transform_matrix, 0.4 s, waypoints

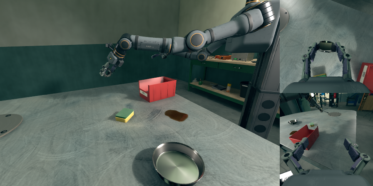R 657 -160 259, 33 92 -21, 94 -35 -6, 106. L 798 419 224, 69 -10 -71, -21 -98 -6, 58. Camera 310 1043 367, 38 -86 -35, -92 -39 -4
right matrix: 0.130 0.936 0.327 0.657 0.179 -0.346 0.921 -0.160 0.975 -0.061 -0.213 0.259; gripper: 0.106
left matrix: 0.689 -0.207 0.695 0.798 -0.189 -0.976 -0.104 0.419 0.700 -0.060 -0.712 0.224; gripper: 0.058

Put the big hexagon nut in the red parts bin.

right matrix: 0.130 0.936 0.327 0.656 0.179 -0.346 0.921 -0.161 0.975 -0.061 -0.212 0.260
left matrix: 0.732 -0.168 0.661 0.782 -0.160 -0.984 -0.073 0.402 0.663 -0.053 -0.747 0.224; gripper: 0.038
